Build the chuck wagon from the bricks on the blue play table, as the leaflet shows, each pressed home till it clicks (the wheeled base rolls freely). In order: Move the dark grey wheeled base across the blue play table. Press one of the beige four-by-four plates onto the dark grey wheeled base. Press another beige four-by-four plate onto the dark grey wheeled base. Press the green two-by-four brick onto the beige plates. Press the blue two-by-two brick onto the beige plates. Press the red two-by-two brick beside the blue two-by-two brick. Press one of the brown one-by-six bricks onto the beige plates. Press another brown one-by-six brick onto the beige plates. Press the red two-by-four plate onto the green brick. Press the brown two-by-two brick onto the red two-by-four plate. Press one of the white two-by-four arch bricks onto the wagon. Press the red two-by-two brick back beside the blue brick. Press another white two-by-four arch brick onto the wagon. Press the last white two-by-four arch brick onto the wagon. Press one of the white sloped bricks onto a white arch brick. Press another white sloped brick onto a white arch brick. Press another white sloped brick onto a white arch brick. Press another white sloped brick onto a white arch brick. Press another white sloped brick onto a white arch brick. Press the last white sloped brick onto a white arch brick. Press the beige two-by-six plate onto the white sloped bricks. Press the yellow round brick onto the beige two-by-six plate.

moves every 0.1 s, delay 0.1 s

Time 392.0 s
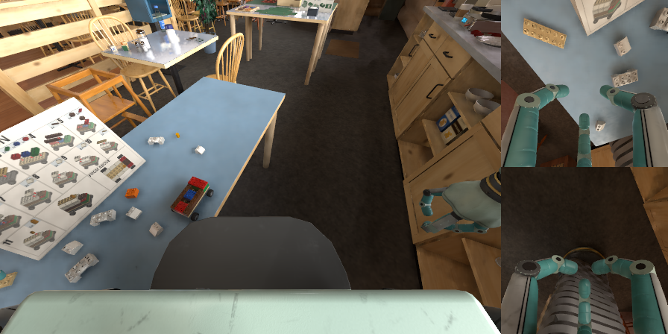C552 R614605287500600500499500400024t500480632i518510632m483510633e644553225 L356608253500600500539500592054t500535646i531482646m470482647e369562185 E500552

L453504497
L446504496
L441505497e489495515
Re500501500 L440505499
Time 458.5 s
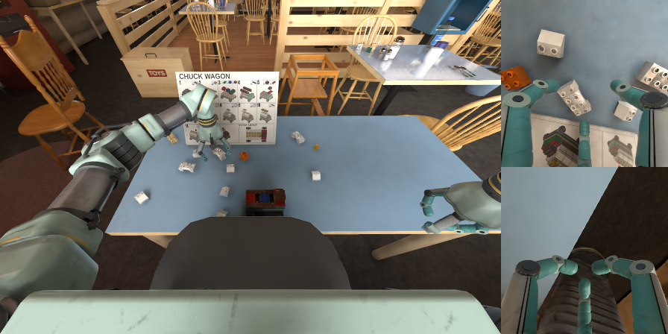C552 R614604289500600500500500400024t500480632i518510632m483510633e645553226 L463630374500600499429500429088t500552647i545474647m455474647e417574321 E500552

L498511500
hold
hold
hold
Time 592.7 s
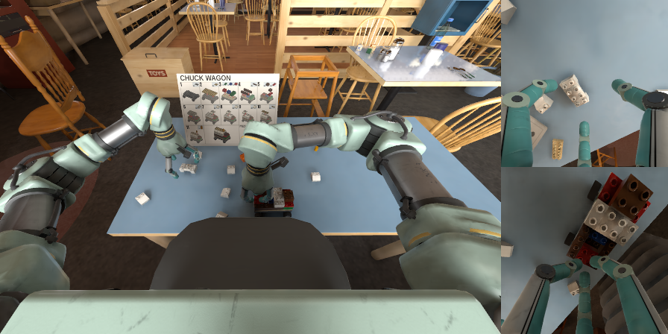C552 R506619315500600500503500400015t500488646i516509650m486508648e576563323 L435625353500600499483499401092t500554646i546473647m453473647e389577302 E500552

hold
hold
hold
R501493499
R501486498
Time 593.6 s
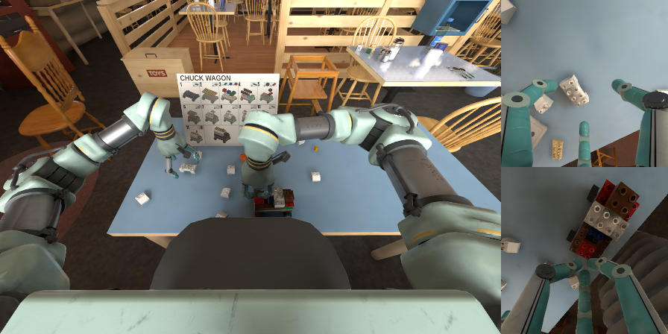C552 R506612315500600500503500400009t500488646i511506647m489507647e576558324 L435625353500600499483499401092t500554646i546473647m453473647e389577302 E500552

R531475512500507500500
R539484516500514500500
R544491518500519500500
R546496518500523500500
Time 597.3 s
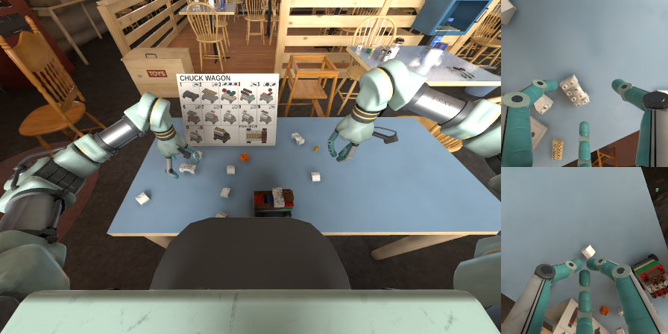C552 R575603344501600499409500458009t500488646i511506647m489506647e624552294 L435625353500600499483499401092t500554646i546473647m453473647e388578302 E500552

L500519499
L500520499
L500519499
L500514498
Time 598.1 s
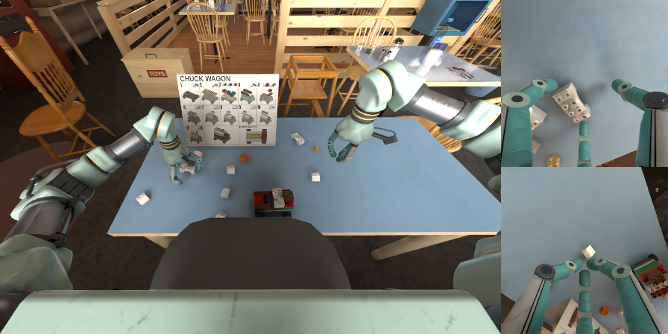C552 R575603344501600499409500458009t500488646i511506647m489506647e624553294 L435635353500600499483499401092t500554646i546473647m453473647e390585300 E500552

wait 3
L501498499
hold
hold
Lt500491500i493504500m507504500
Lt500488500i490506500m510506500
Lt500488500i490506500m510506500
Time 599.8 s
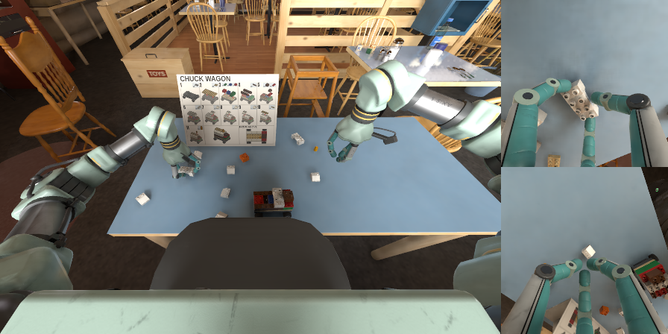C552 R575603344501600499409500458009t500488646i511506647m489506647e624553294 L436635353500600499483499401047t500519640i536491645m463490645e390585300 E500552

Li494490502m507491502
Li492495500m508495500
Li491496499m509497499
Li490498499m511499499
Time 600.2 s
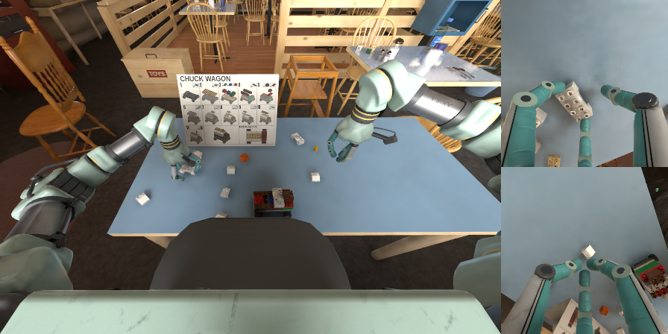C552 R575603344500600499409500458009t500488646i511506647m489506647e624553294 L436635353500600499483499401065t500537646i538480648m462479648e390585300 E500552

Li488500498
Li487501498m512502498
Li486502498m513502498
Li486503497m514503497
L499496499i485504497m515504497
L499490499i484504497m516504497
L499479498500501500500i483504496m517505496
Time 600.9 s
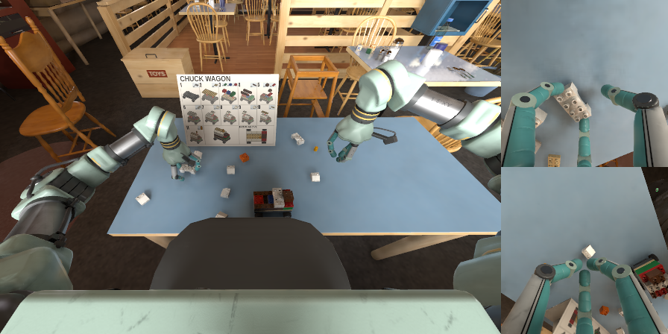C552 R575603344500600499409500458009t500488646i511506647m489506647e624553294 L435635353500600499483499401066t500537646i537478648m463478648e390585300 E500552

L500469498501504500500i482505496m518505496
L502460498501509500500i481505496m519505496
L504455497500515500500i480505495m520505495
L512456494500519500500i479505495m521505495
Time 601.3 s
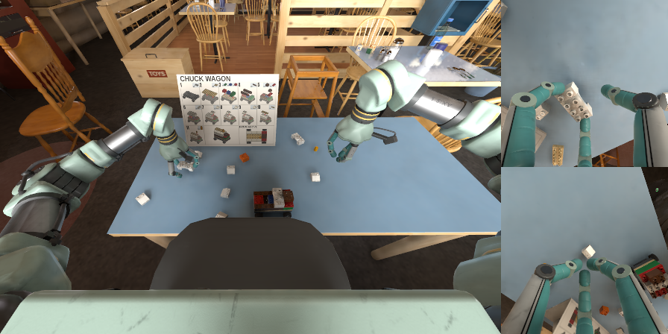C552 R575603344501600499409500458009t500488646i511506647m489506647e624553294 L435627353500600500480500402065t500537646i537480647m463480647e389580301 E500552

L523463489500522500500i478505495
L534475482500523500500m522504495
L542485478500523500500i477505494m523505494
L545493475499523500500i476505494m524505494
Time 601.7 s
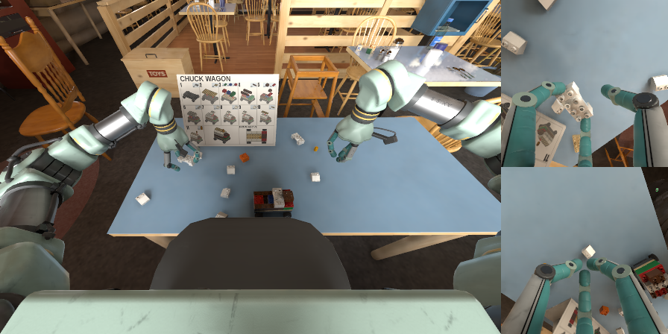C552 R575603344501600499409500458009t500488646i511506647m489506647e624553294 L441616350500600500459500409064t500537646i537481647m463481647e390572304 E500552

L547496475500523500500i475505494m525505494
L547498475500523500500i474505493m526505493
L547499475500523500500m527505493
L547500476500523500500i473505493
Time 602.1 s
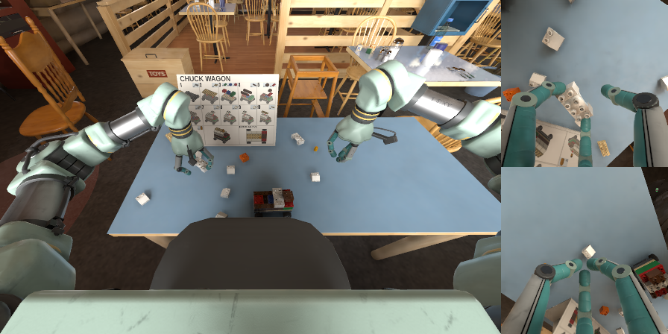C552 R575603344501600499409500458009t500488646i511506647m489506647e624553294 L455614343500600500437500422064t500537646i537481647m463481647e396572309 E500552

L547499476499523500500i472505492m528505492
L547498476499523500500i471506492m529505492
L547497475500523500500m530505492
L547497476500523499500i470506491m530505491
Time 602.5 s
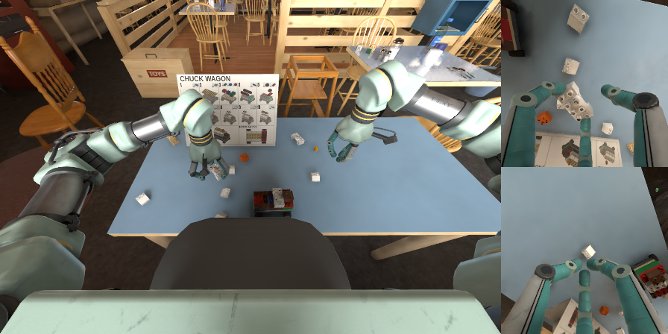C552 R575603344501600499409500458009t500488646i511506647m489506647e624553294 L470614336499600500420499440064t500537646i537481647m463481647e405572315 E500552

L547498476500523499500i469506491m531505491
L547499477500523499500m532505490
L547500476500523500500i468506490m533505490
L547500476500523500500i467506490
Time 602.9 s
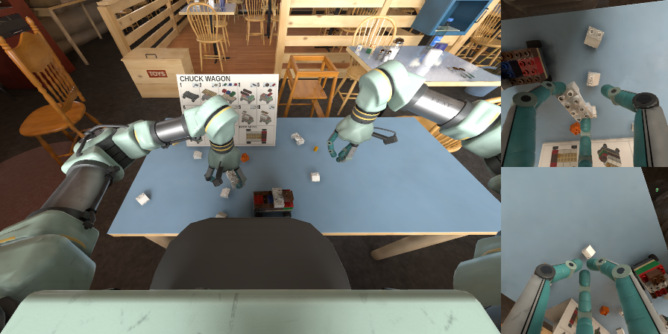C552 R575603344500600499409500458009t500488646i511506647m489506647e624553294 L485614328500600500408500462063t500537646i537481647m463481647e417572320 E500552

L546500475500523500500i466506489m534505489e546503511
L544500476500521500500i465506489m535506489
L541501477500518499500m536506488
L533504481500513499500i464506488
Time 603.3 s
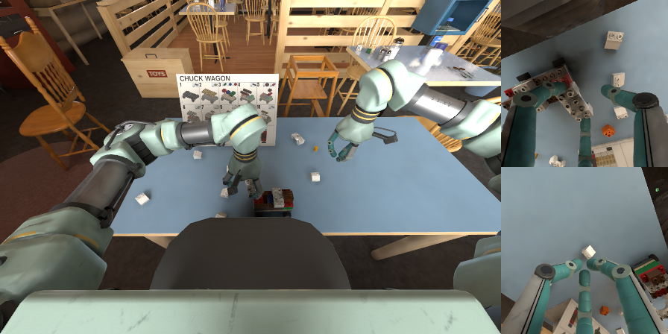C552 R575603344500600499409500458009t500488646i511506647m489506647e624553294 L499614321499600500401499486063t500537646i536481647m463481647e432571324 E500552

L523508486500508499500m537506488
L512510491i463506487m538506487
Li462506487
L501503498m539506486
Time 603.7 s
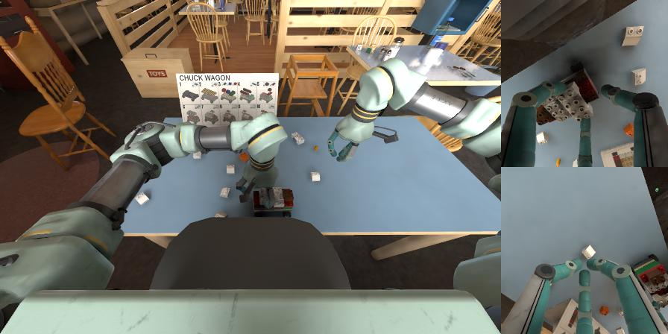C551 R573603345500600499410500457009t500488646i511506647m489506647e622552296 L506616316500600500400500496063t500537646i536481647m464481647e439573324 E500552

Li461507486
Li460507485m540506485
Lm541506485
Li459507485m541506484
L500500499i458507484m542506484
L502501499500500499500
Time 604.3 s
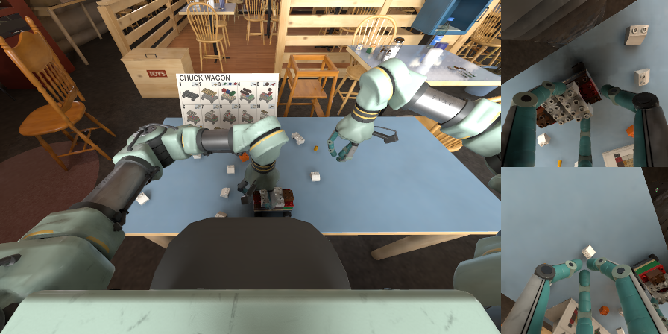C552 R574603346500600499410500457009t500488646i511506647m489506647e623553296 L508618317500600500400500497063t500537646i536481647m464481647e440574325 E500552

L504502500i457507483m543507483
L505502500500501498500
L504502500500501498500m544507482
L503502499500501498500i456507483
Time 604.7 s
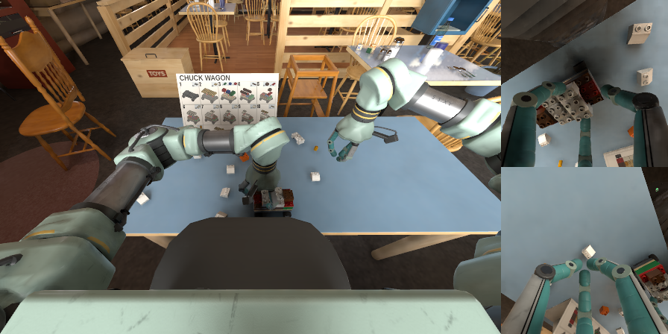C552 R574603346500600499410500457009t500488646i511506647m489506647e623553296 L509618317501600500400501497063t500537646i536481647m464481647e441575325 E500552

L502501499500501498500m544506482
Li456506482
Lm545506482
L499499499
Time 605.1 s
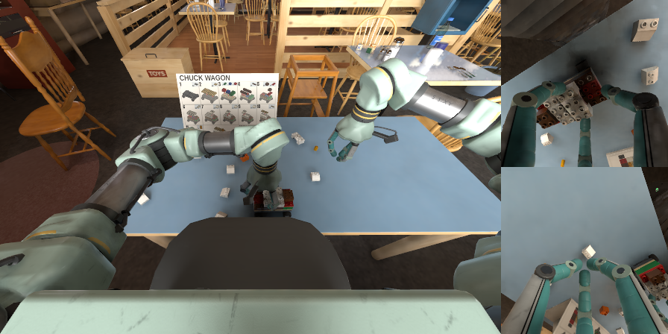C552 R574603346500600499410500457009t500488646i511506647m489506647e623553296 L510619317503600500400503498063t500537646i536481647m464481647e441576324 E500552

Li455506482
hold
Lm545506482
Li455505482
hold
L498499499m545505481
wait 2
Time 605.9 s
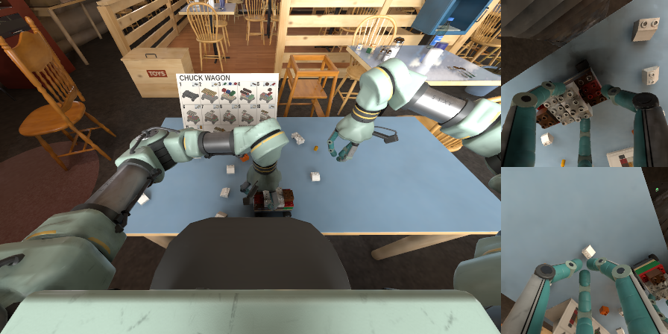C552 R574603346500600499410500457009t500488646i511506647m489506647e623553296 L510619317503600500400503498063t500537646i536480647m464480647e440577324 E500552

hold
Li454505481
L499499500500499500500
Lm546505481
Li454505481
L499500500
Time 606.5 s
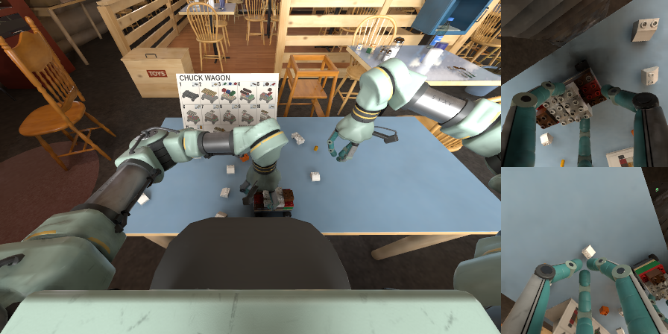C552 R574603346500600499410500457009t500488646i511506647m489506647e623553296 L510619317503600499400503497064t500537646i536480647m464480647e440577324 E500552

L499500499i454504481
hold
hold
L499500499
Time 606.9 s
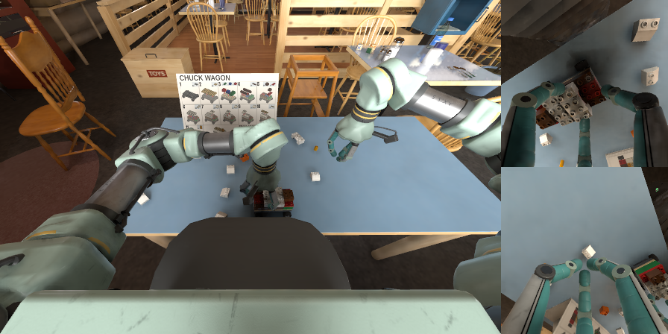C552 R574603346500600499410500457009t500488646i511506647m489506647e623553296 L510620317503600499400503497064t500537646i536479647m464480647e440577324 E500552

L500500499
L500501499
Lm546505481
L499500500
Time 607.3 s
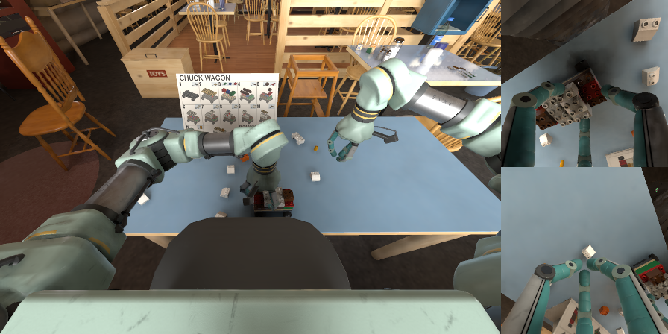C552 R574603346500600499410500457009t500488646i511506647m489506647e623553296 L510620317503600499400503497064t500537646i536479647m464479647e440577324 E500552

L499500499
L499501499
hold
L499501499
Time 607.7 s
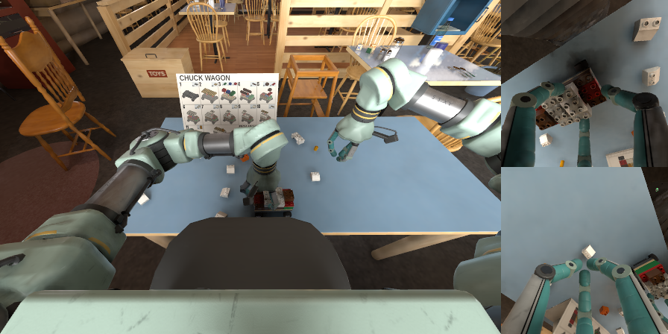C552 R574603346500600499410500457009t500488646i511506647m489506647e623553296 L510620317503600500400503497064t500537646i536479647m464479647e440577324 E500552

L499499499
hold
hold
hold
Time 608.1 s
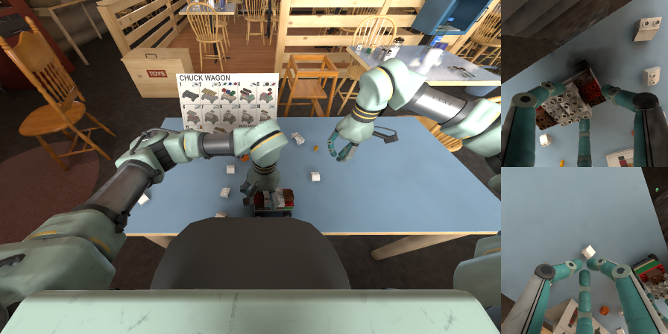C552 R574603346500600499410500457009t500488646i511506647m489506647e623553296 L510620317503600500400503497064t500537646i536479647m464479647e440577324 E500552

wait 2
L499500499
L499501499
L499502499
L499503500
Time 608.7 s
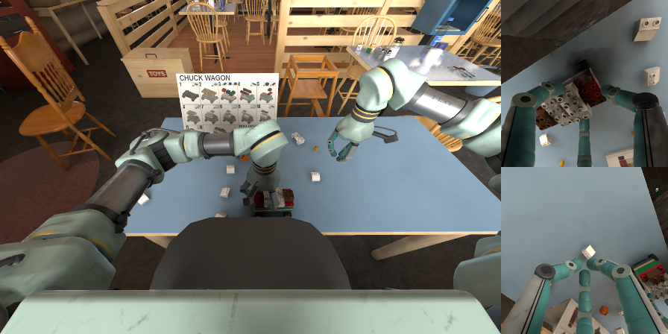C552 R574603346500600499410500457009t500488646i511506647m489506647e623553296 L510620317503600500400503497064t500537646i536479647m464479647e440577324 E500552

L499504500
L498505499
L498506499i454506481
L498507499
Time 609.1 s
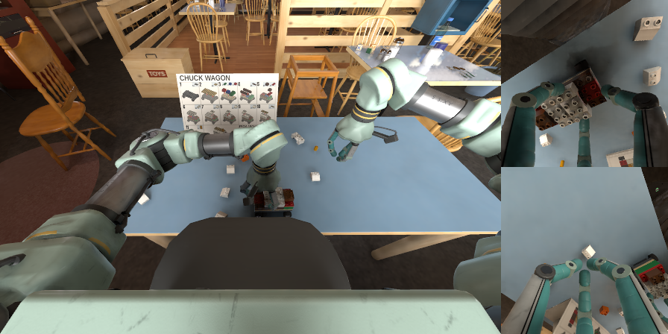C552 R574603346500600499410500457009t500488646i511506647m489506647e623553297 L510621318504600500400504497064t500537646i536479647m464479647e440578324 E500552

L499506499
L499507499
L499508500
L498509500
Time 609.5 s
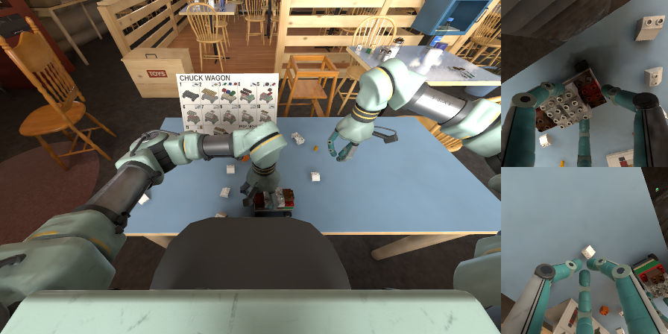C552 R574603346500600499410500457009t500488646i511506647m489506647e623553297 L510621318504600500400504497064t500537646i536479647m464479647e440578324 E500552

L498510500
L498510499
L498510499m545506482
hold
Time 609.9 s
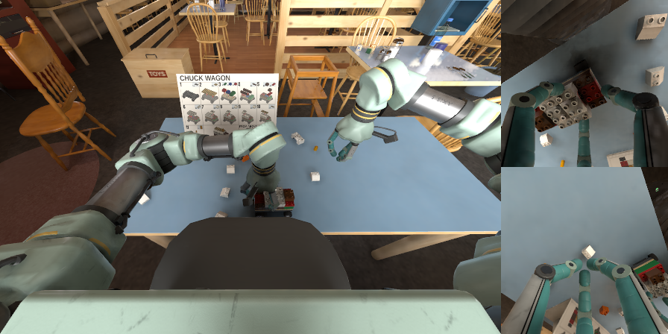C552 R575603345500600499409500458009t500488646i511506647m489506647e624552295 L511621317505600500400505498064t500537646i537479646m465479646e440578324 E500552

hold
Lm545507482
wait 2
L497508499
L497506499
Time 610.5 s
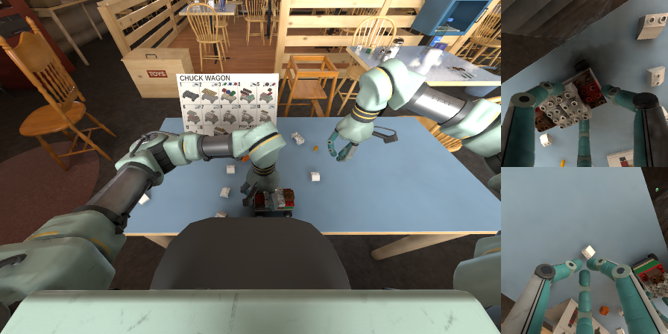C552 R574603346500600499410500457009t500488646i511506647m489506647e623553297 L510622318505600500400505498064t500537646i537479646m465479646e439579324 E500552

L497503499
L498501499m544507482
L498501499
hold
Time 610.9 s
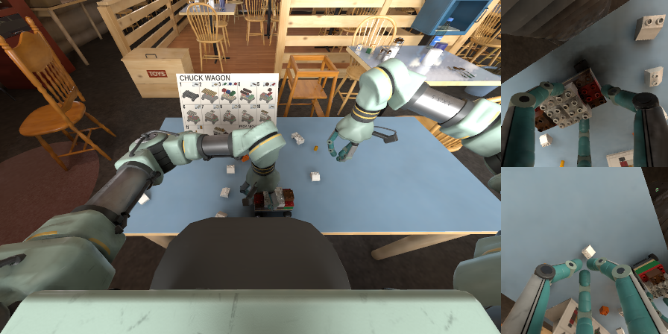C552 R574603346500600499410500457009t500488646i511506647m489506647e623553297 L510621318504600500400504497064t500537646i537479646m464479646e439579324 E500552

hold
hold
L499499499500500500500
hold
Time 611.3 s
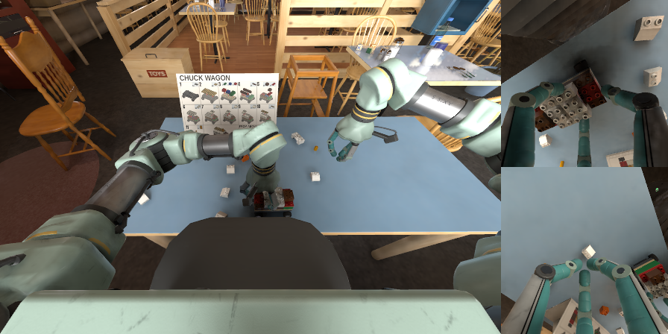C552 R574603346500600499410500457009t500488646i511506647m489506647e623553297 L510621318504600500400504497064t500537646i537479646m464479646e440578324 E500552

hold
Lm544508482
L499499499
hold
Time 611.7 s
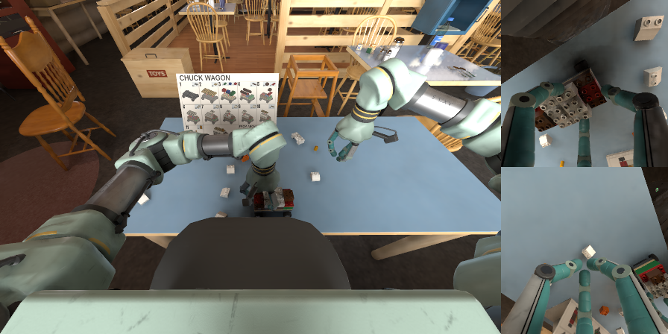C552 R574603346500600499410500457009t500488646i511506647m489506647e623553296 L510621317504600500400504497064t500537646i537479646m464479646e439578324 E500552

hold
hold
Lt500505500i457504484m541505484
Lt500514500i464499487m534501488
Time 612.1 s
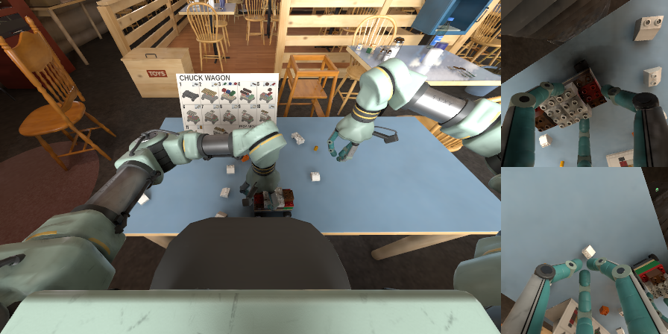C552 R574603346500600499410500457009t500488646i511506647m489506647e623553296 L510621317504600500400504497065t500537646i537479646m464479646e439578324 E500552

Lt500514500i466498489m532499489
Li468498489m531499490
Li469500490m529501491
Li470500491m528501492
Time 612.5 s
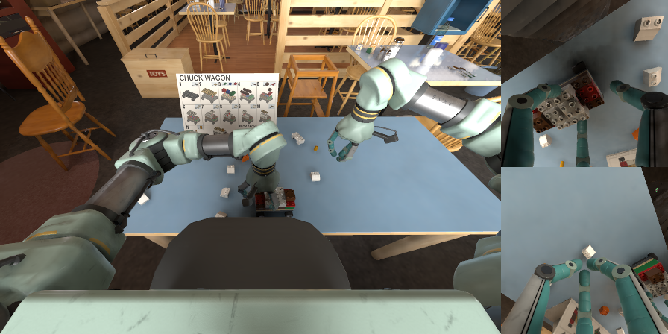C552 R574603346500600499410500457009t500488646i511506647m489506647e623553296 L510621317504600500400504498079t500551646i536473646m463473646e440578324 E500552

Li471500491
Li472501492m527502493
Li474502493m526502493
Li475503494m525502494
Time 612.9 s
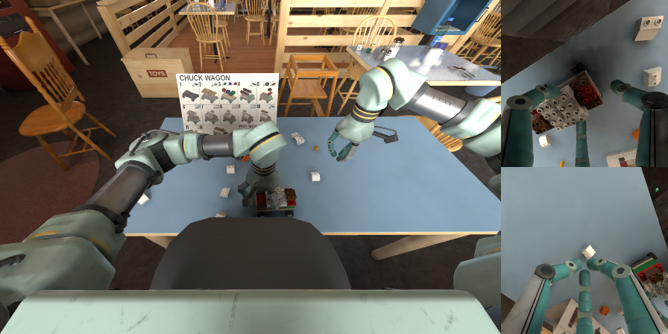C552 R574603346500600499410500457009t500488646i511506647m489506647e623553296 L510621317504600500400504497081t500552646i536470646m463471646e440578324 E500552

Li477503494m522504495
Li478503495m521505495
Li479504496m520505496
Li481504496m520503496
